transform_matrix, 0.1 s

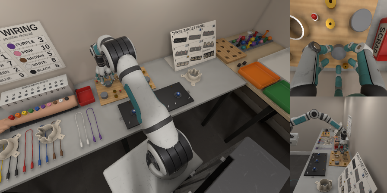R 726 -61 61, -1 0 -100, 91 41 -1, 59, tips 0 -37 146, 36 -12 147, 22 30 147, -22 30 147, -36 -12 147. Base. Head -37 54. Camera 2 142 816, 47 -36 -81, -60 -80 0
matrix: -0.409 0.912 -0.006 0.726 0.912 0.409 0.001 -0.061 0.003 -0.005 -1.000 0.061; gripper: 0.059; thumb: 0.000 -0.037 0.146; index: 0.036 -0.012 0.147; middle: 0.022 0.030 0.147; ring: -0.022 0.030 0.147; little: -0.036 -0.012 0.147
base: 0.000 0.000 0.000
head: -0.643 0.935

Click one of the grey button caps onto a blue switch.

matrix: -0.409 0.912 -0.004 0.726 0.912 0.409 0.002 -0.060 0.004 -0.003 -1.000 0.041; middle: 0.021 0.030 0.147; little: -0.036 -0.012 0.146
head: -0.640 0.933
